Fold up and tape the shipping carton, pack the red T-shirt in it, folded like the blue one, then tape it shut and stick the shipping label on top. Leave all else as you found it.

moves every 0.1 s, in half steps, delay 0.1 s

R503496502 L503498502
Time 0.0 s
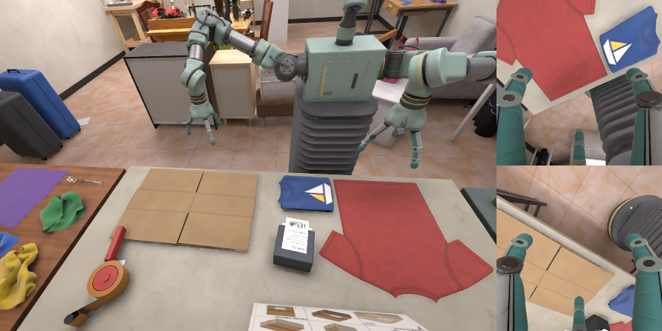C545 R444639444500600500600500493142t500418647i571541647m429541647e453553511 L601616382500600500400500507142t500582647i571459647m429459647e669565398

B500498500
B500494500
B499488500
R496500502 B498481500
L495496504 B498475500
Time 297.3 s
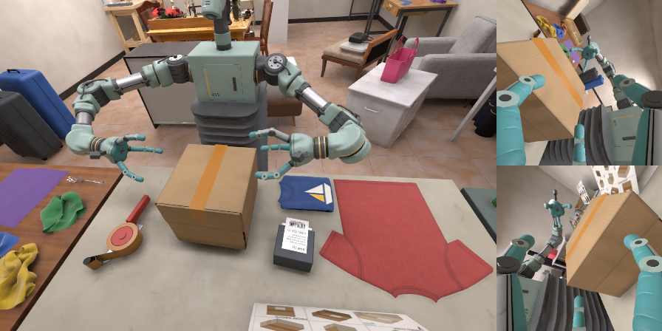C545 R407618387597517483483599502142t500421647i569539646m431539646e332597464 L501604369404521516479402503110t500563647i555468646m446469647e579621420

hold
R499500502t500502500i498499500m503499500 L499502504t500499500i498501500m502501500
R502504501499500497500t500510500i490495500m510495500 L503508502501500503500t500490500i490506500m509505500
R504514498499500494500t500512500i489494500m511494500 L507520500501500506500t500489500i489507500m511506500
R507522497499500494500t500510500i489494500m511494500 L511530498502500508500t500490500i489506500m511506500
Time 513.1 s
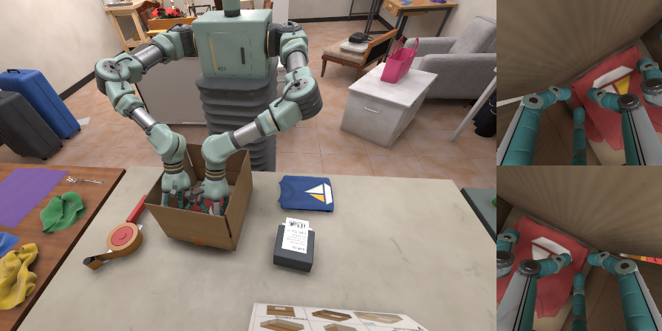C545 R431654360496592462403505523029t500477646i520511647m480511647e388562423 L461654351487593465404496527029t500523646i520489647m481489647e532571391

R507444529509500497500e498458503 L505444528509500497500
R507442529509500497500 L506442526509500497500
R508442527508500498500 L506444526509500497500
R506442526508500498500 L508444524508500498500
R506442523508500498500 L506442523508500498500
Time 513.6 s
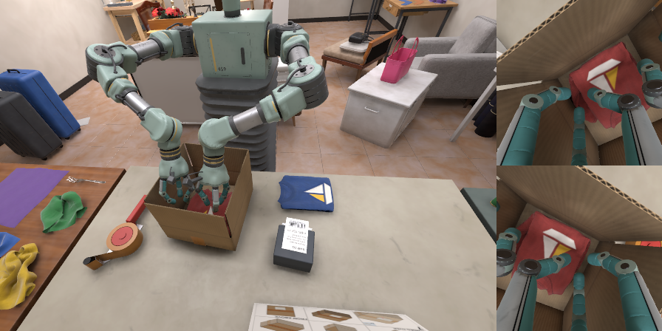C545 R432643365497595468403505524029t500477646i520511647m480511647e387552424 L463643356488595471404496526029t500523646i520489647m481489647e535562390

R504444522509500497500 L507444522508500498500
R505444521509500497500 L507444522509500497500
R505444521508500498500 L505442521509500497500
R504442519508500498500 L505442521509500497500
R504442519508500498500 L505442521508500498500
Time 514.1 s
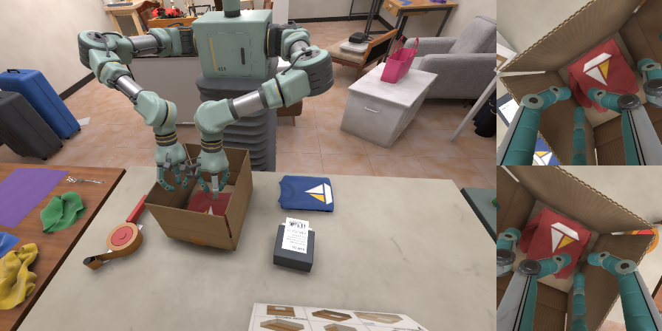C545 R433631369499597474403505524029t500477646i520511647m480511647e385544427 L464631361489597478404496526029t500523646i520489647m481489647e536554391

R506440519509500497500 L505442521508500498500
R506438519509500497500 L504440519508500498500
R505442518508500498500 L503442517508500498500
R503458514506500499500 L504458512
hold
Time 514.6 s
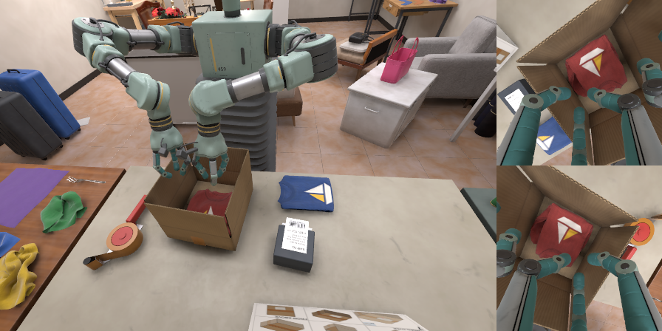C545 R434620373500598480403505524029t500477646i520511647m480511647e385538429 L465620364490598483404495526029t500523646i520489647m481489647e537548392

L502492504501500498500
hold
hold
hold
L499496504500502500500t500509500i507496500m492496500
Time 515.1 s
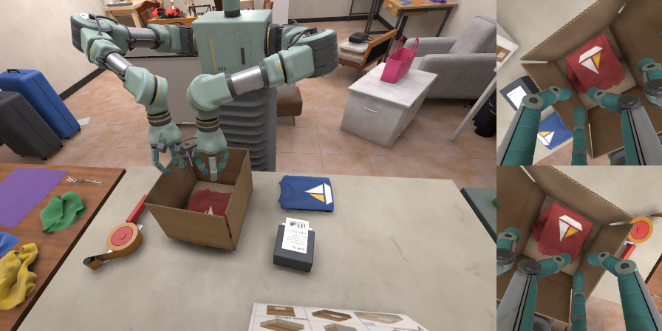C545 R434618374501598481403505524029t500477646i520511647m480511647e385536430 L465618365491598484403495526029t500523646i520489647m481489647e537546392

Lt500517500i515492500m485491500
R501496503 L497496505500506500500t500524500i521488500m479488500
R499496502 L497498505500510500500t500526500i524486500m477486500
R498496503 L493498507501516498500t500533499i524486500m476486500
R497496505 L490498508501520498500t500539496i524486500m475486500
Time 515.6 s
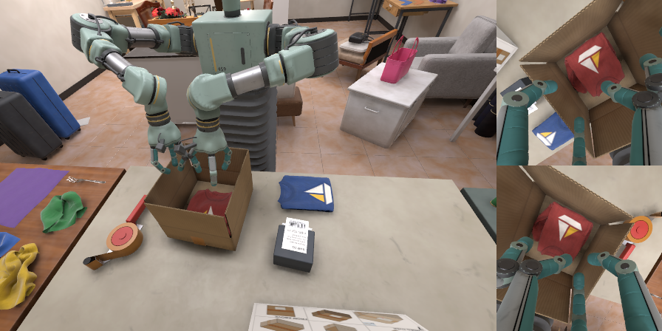C545 R434617374501598481403506525028t500480646i520511647m480511647e384536430 L465617365490598485405495530082t500549647i543475647m458476647e537546392

R490494508t500497501 L489498509501522498500t500543491i524486499m475486499
R484494513 L486498510501526498500t500529493i517490499m483490499
R472492517t500497501 L486498510502530497500t500513496
R460490519 L486500510502534497500t500500501
R449486521t500501500 L488502511502538497500t500491505
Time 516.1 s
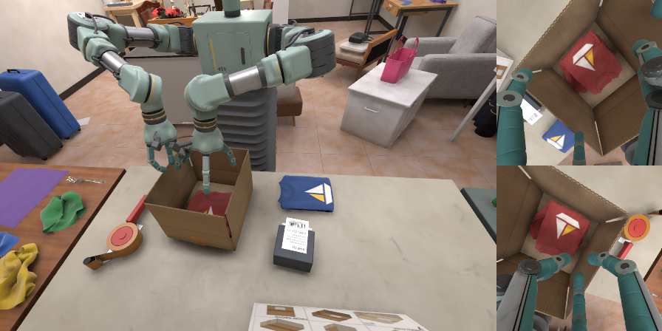C545 R429616375501598481403506524030t500476647i520511647m480511647e380535433 L462618367489599489413496550142t500594641i571459647m429459646e535546392

R440484524 L488504511502540497500t500489505
R434482525 L488504511502540497500t500491504
R432482526 L489504509502540497500
R432484526 L490504510502542497500t500498501
R434482525 L492506509502542497500
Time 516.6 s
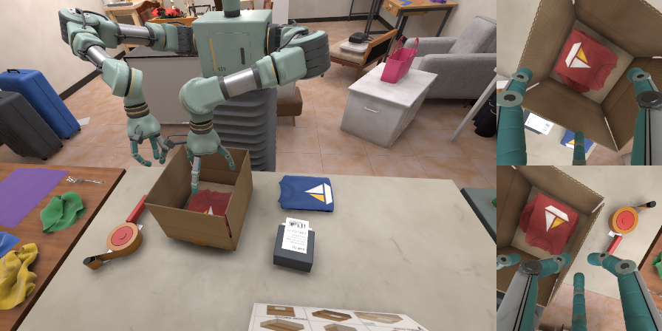C545 R416614380501598481403506524029t500478647i520511647m480511647e372534439 L459619368489599493429497571142t500583646i571459647m429459646e533547392

R439484526 L493506507502542497500
R443484524 L494508505502542497500
R450486519 L495508507504542498500
R460488516 L497508505504540498500
R472492512 L499508504502538497500
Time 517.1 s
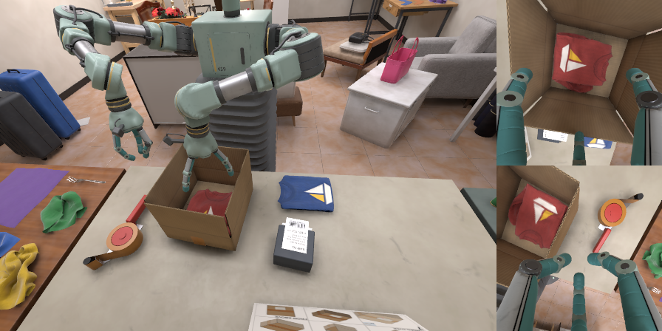C545 R403611384501598481403506524029t500478647i520511647m480511647e363533449 L457621370490600499455497589142t500582646i571459647m429459646e529548392

R483494510 L501512503502532497500
L502518504501522498500
L503524502
R502496501 L503532502
L503542502
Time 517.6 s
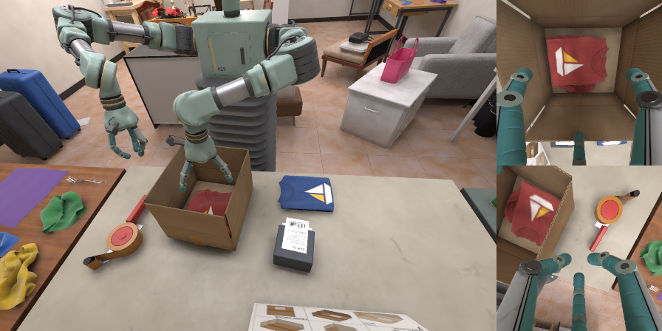C545 R400610385501598481403506524029t500478647i520511647m480511647e360533452 L456625370492600502472496596142t500582646i571459647m429459646e527550392

L503552502
L502560501
L503568502
L503574502
L505576503
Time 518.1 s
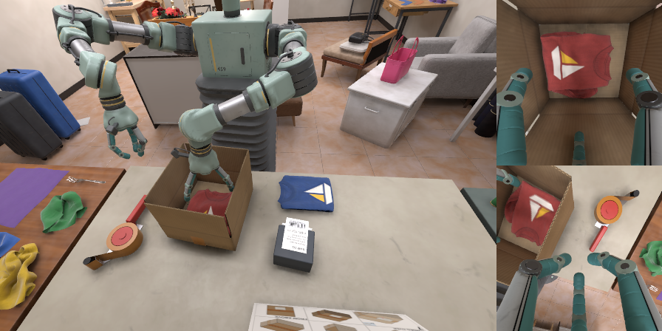C545 R400610385501598481403505524029t500478647i520511647m480511647e360533452 L457638370492600502472496596142t500582646i571459647m429459646e526557391

L505576503
L505572503
L504566501
L504558501
L504550501
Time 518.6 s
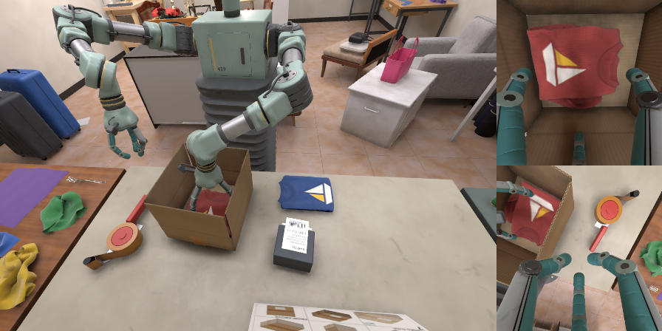C545 R400610385501598481403505524029t500478647i520511647m480511647e360533452 L457654370492600502472496596142t500582646i571459647m429459646e525568391

L503540502
L503532502
L503522502
L503514502
hold
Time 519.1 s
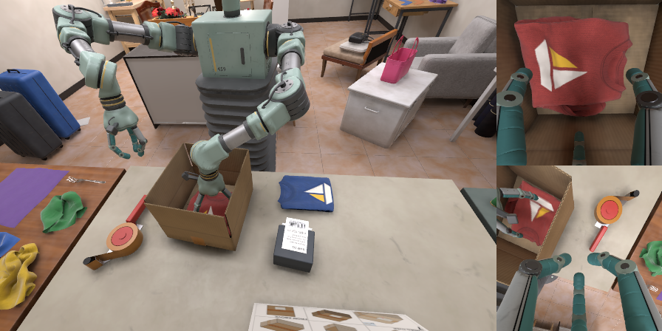C545 R400610385501598481403505524029t500478647i520511647m480511647e360533452 L457662370492600502472496596142t500582646i571459647m429459646e523575391

L503500502
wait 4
R506496502
hold
hold
hold
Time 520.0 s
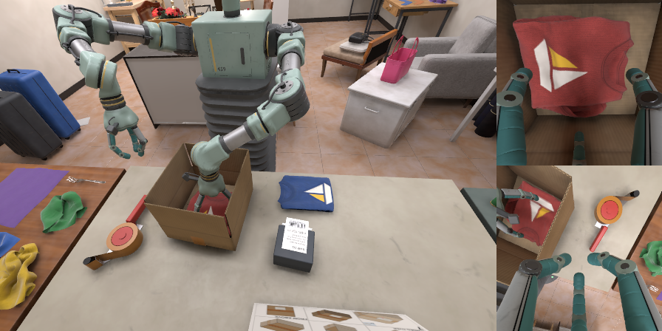C545 R400610385501598481403505524029t500478647i520511647m480511647e360533451 L457663370492600502472496596142t500582646i571459647m429459646e523575391

hold
L503500502
L503504502
L503508502
L502512504
L502512504
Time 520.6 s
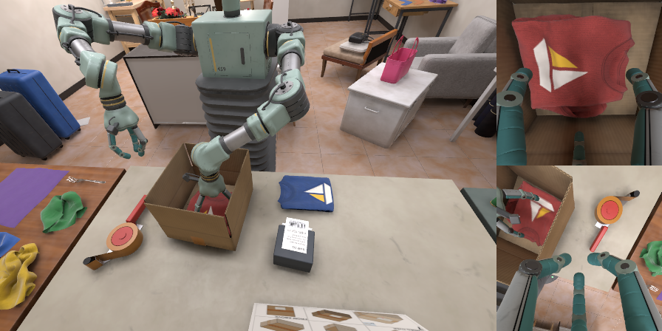C545 R400610385501598481403505524029t500478647i520511647m480511647e360533451 L457664370492600502472496596142t500582646i571459647m429459646e523576392

L502512504
L503510502
L503512502
L504512501
L504512501
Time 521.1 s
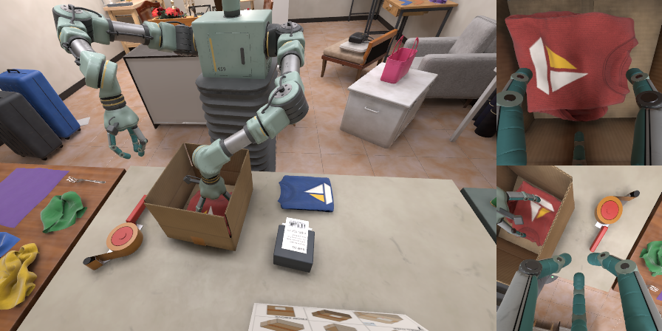C545 R400610385501598481403505524029t500478647i520511647m480511647e360533451 L458667370492600502472496596142t500582646i571459647m429459646e523578392

L503512499
L503512502
L503512502
L503510502
L503510502
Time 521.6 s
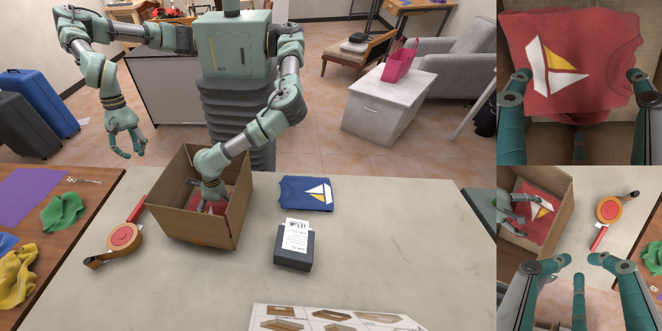C545 R400610385501598481403505524029t500478647i520511647m480511647e360533451 L458670370492600502472496596142t500582646i571459647m429459646e522580392

L503510502
L503512502
L504512501
L504512501
L504512501
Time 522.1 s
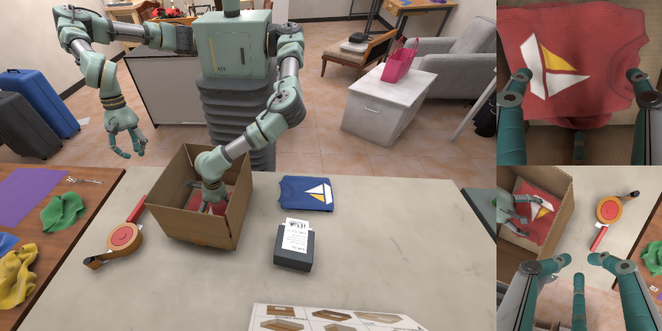C545 R400610385501598481403505524029t500478647i520511647m480511647e360533451 L458673370492600502472496596142t500582646i571459647m429459646e522582393

L503512502
L503512502
L503512502
L503512502
L503512502
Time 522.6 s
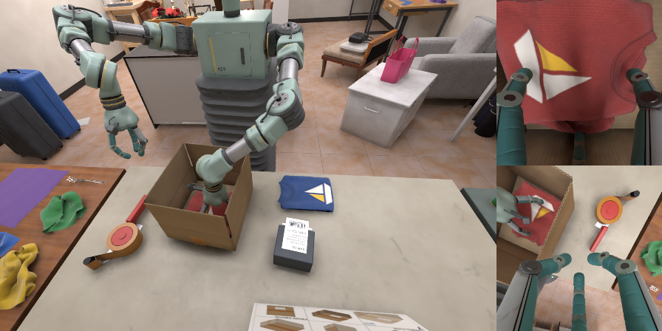C545 R400610385501598481403505524029t500478647i520511647m480511647e360533451 L458676369492600502472496596142t500582646i571459647m429459646e521584393

L503512502
L503510502
L503510502
L503510502
L503512502
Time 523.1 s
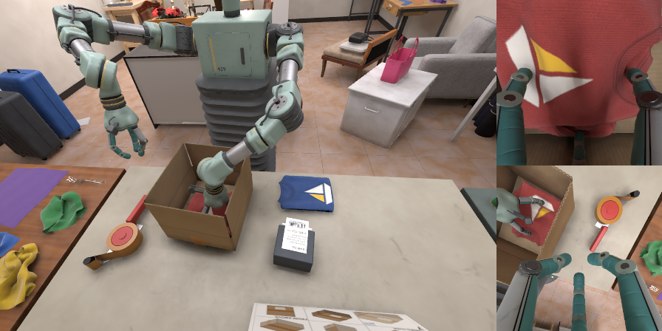C545 R400610385501598481403505524029t500478647i520511647m480511647e360533451 L458679369492600502472496596142t500582646i571459647m429459646e521587394

L503512502
L503510502
L503496502
L503496502
hold
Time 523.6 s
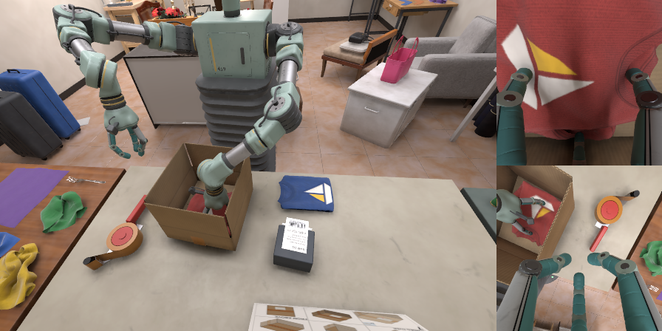C545 R400610385501598481403505524029t500478647i520511647m480511647e360533451 L458681369493600502472496596142t500582646i571459647m428459646e520587394

Lm501501501
hold
hold
Lm502501500
Lm506503502
Lm518510506
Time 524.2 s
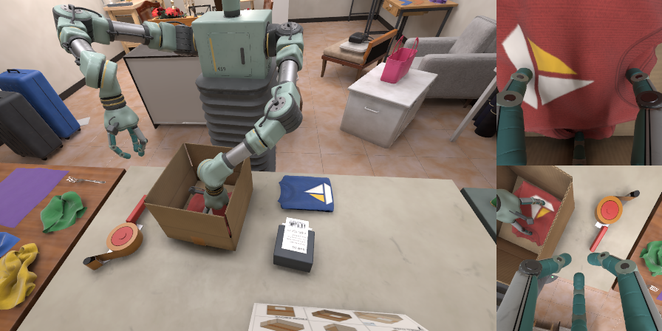C545 R400610385501598481403505524029t500478647i520511647m480511647e360533451 L458681369492600502472496596142t500582646i571459647m429459646e520587394

Lm518510505
Lm518510505
Lm517509503
L499502504501502503500m516509502
hold
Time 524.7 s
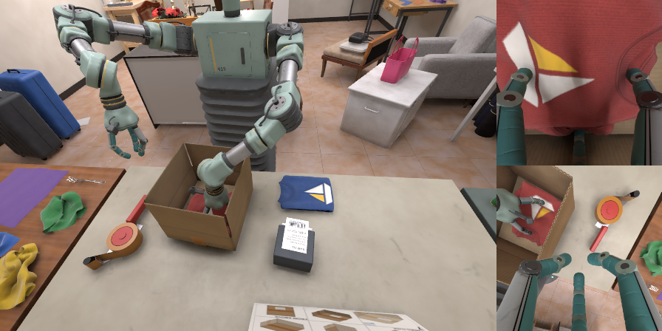C545 R400610385501598481403505524029t500478647i520511647m480511647e360533451 L459680369493600501472497596138t500582647i571459647m442467651e520587394

Lm513508501
Lm513508501
Lm513507500
L499502504m512507500
Lm511506499
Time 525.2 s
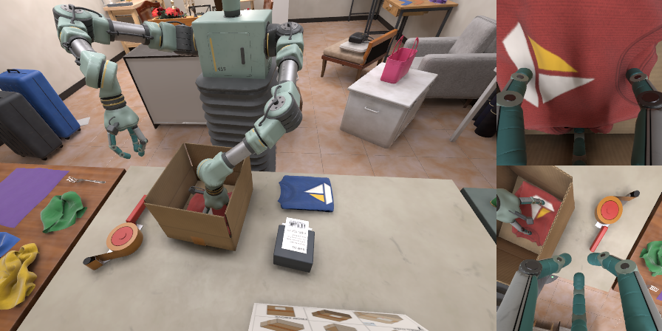C545 R400610385501598481403505524029t500478647i520511647m480511647e360533451 L459680369493600501472497596130t500582647i571459647m453473651e520587394

Lm510506499
Lm509505498
Lm508505498
Lm507504498
Lm506504498
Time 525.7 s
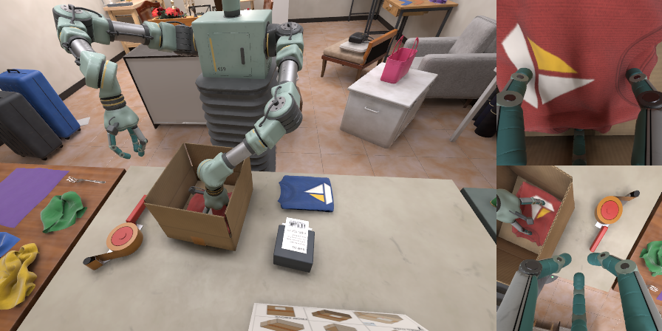C545 R400610385501598481403505524029t500478647i520511647m480511647e360533451 L458681369492600502473496596120t500582647i571459647m465480648e520587394

hold
hold
hold
hold
Lm502501500
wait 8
L503494502
L506492502
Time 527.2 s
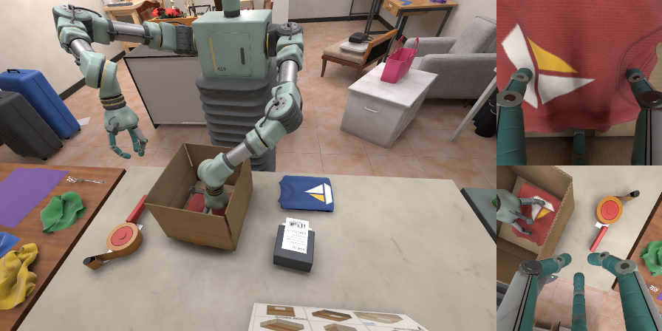C545 R400610385501598481403505524029t500478647i520511647m480511647e360533451 L458681369492600502472496596117t500582647i571459647m470483647e520587394

L507488500
L507488500
hold
Lm501500500
L502498504
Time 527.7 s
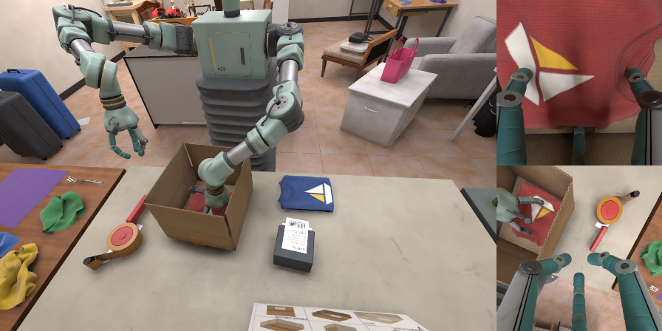C545 R400610385501598481403505524029t500478647i520511647m480511647e360533451 L459679369492600502473496596116t500582647i571459647m470483647e521586394

hold
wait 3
Lm487493500
Lm483490502
Lm483490501
Lm483490499
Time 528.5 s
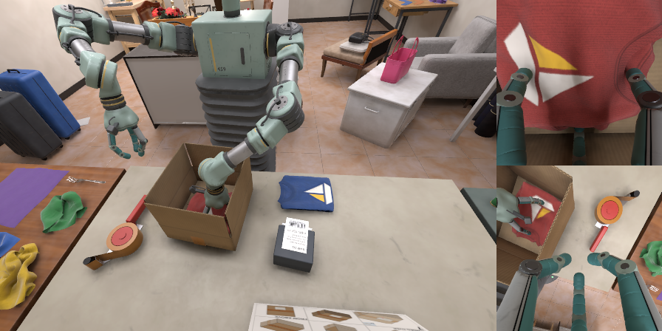C545 R400610385501598481403505524029t500478647i520511647m480511647e360533451 L459679369492600502473496596127t500582647i571459647m456474649e521586394

Lm486492498
hold
hold
hold
hold
L502492501
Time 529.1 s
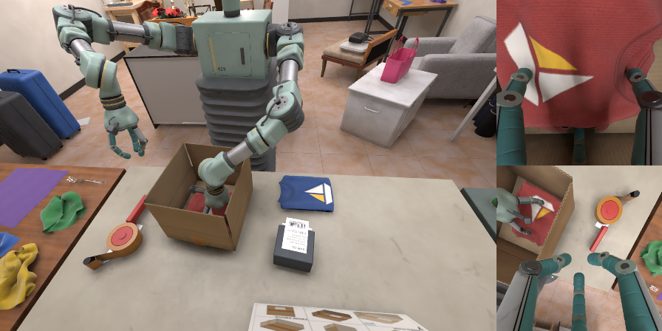C545 R400610385501598481403505524029t500478647i520511647m480511647e360533451 L459679369492600502473496596138t500582646i571459647m442466647e521586394

L502484501
L502468501
L503454502
L502442501
L502434501
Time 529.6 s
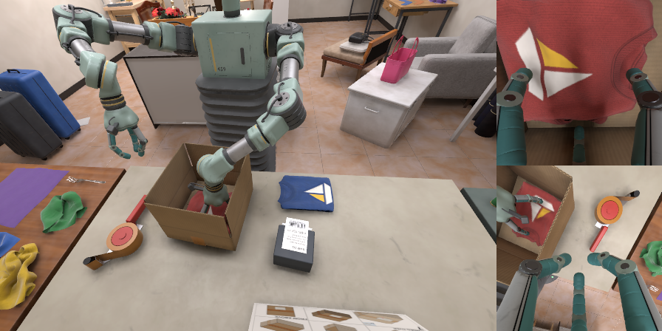C545 R400610385501598481403505524029t500478647i520511647m480511647e360533451 L459673369492600502473496596138t500582646i571459647m442466647e523582393

L502428501
L503426502
L502426504
L502426504
L503426502
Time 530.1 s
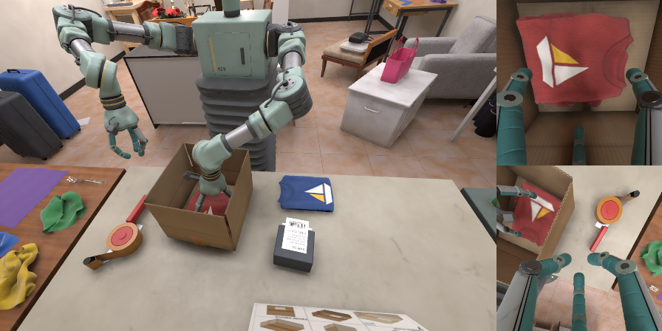C545 R400610385501598481403505524029t500478647i520511647m480511647e360533451 L459658369492600502472496596138t500582646i571459647m442466647e525571391

L502428501
L503432502
L502438504
L502454504
L502468504
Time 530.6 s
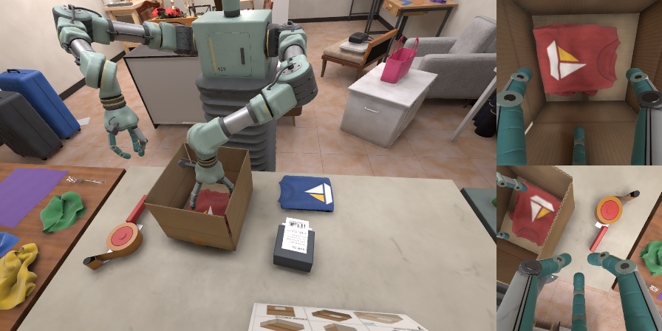C545 R400610385501598481403505524029t500478647i520511647m480511647e360533451 L459645369492600502473496596138t500582646i571459647m442466647e527562391

hold
hold
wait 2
L502498501m487493500
L501502498500502500500
L501506496
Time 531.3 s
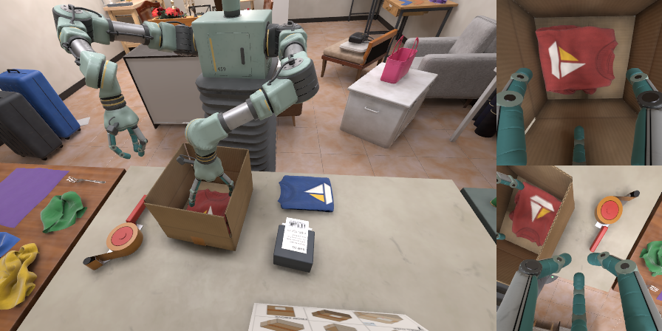C545 R400610385501598481403505524029t500478647i520511647m480511647e360533451 L459643369492600502472496596140t500582646i571459647m439465647e527561391

L502512494500504500500m497498500
L498520492500506500500
L498526489499510502500
L496532488497510501500
L498536489497510501500
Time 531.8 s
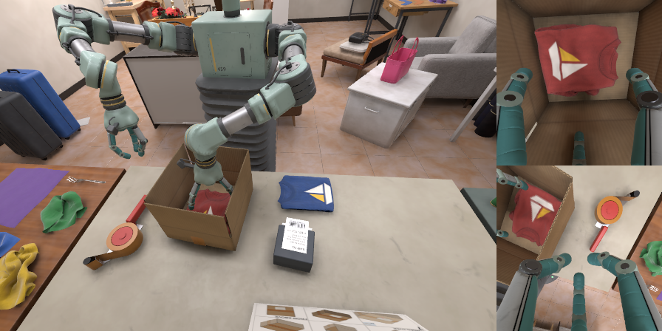C545 R400610385501598481403505524029t500478647i520511647m480511647e360533451 L458647367492600502477496597142t500582646i571459647m429459647e525565391

L498542492498510499500
L500544490500510500500
L500546493499512502500
L501548496499510502500
L501550498497510501500
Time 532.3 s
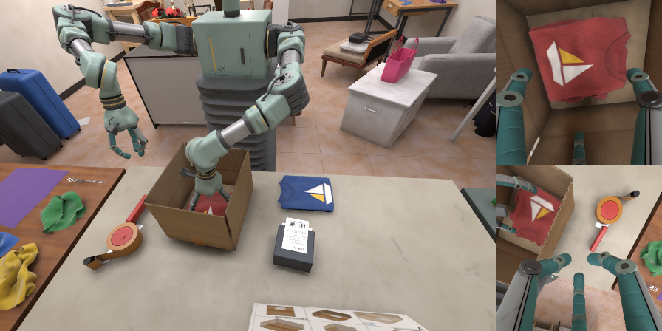C545 R400610385501598481403505524029t500478647i520511647m480511647e360533451 L457657364492600502485496599142t500582646i571459647m429459647e522572391

L501552498497508501500
L503556499
L504558501
L505562503
L504560501500500500500
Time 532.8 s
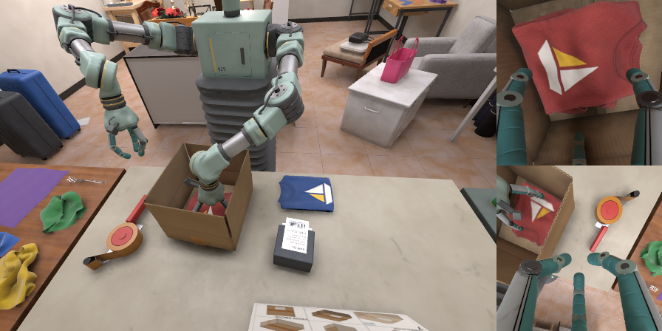C545 R400610385501598481403505524029t500478647i520511647m480511647e360533451 L457668364492600502489497599142t500582646i571459647m429459647e520579392

L504554501
L504544501
L503532502
L504520505
hold
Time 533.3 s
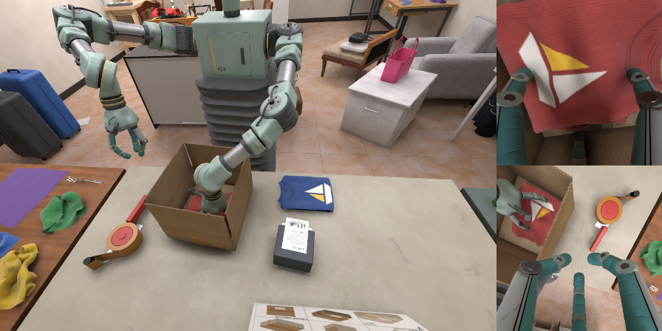C545 R400610385501598481403505524029t500478647i520511647m480511647e360533451 L457680363492600502489497599142t500582646i571459647m429459647e517588395

L503502502
hold
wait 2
Lm500500499
Lm508505502
Lm511506503
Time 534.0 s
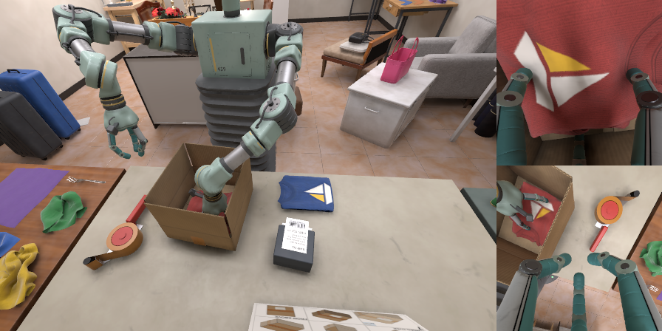C545 R400610385501598481403505524029t500478647i520511647m480511647e360533451 L458681363492600502489497599142t500582646i571459647m430459647e516588395

Lm512507503
Lm513508503
L502498504m516510503
Lm518510503
Lm518510502
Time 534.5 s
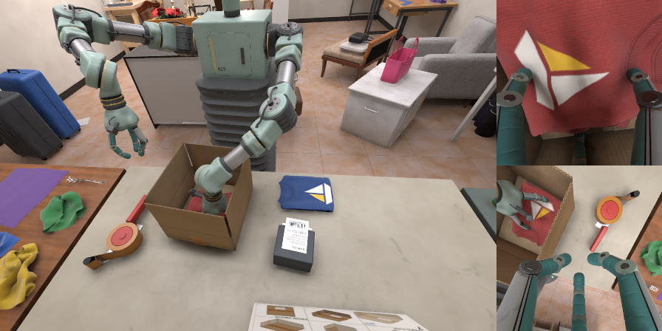C545 R400610385501598481403505524029t500478647i520511647m480511647e360533451 L458680363493600502489498599137t500582646i571459647m444468650e516588395

Lm516508501
hold
hold
Lm506503500
hold
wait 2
